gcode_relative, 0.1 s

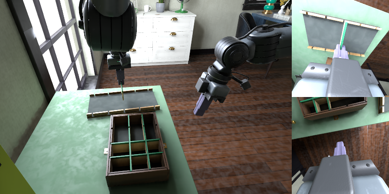R 125 30 148, 0 26 -97, 100 0 0, 0. L 407 291 121, 0 0 -100, 7 -100 0, 4. Camera -300 254 518, 82 -9 -57, -11 -99 0

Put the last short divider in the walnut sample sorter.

T2 G91 G1 X-4.9 Y-1.0 Z1.5 A0.0 B0.0 C-2.0 S0.3
